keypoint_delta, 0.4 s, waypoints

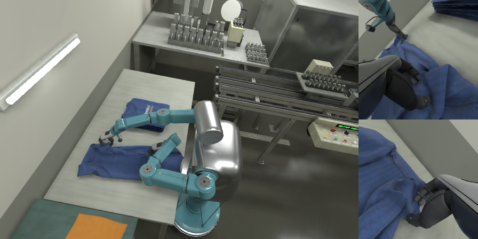R -360 1197 820, -3 100 0, -100 -3 -7, 32, tips 15 24 124, 21 70 125, 4 70 125. L -7 1192 770, 0 100 0, 100 0 -7, 40, tips 15 -20 124, 21 -74 126, 4 -74 125. Base. Camera 1219, 9 73 68, 99 -13 0

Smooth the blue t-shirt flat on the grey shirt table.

R500503500495500500504500500t500500500i500500500m500500500 L500502500504499500495499500t501501501i500500500m500500500 B500500500
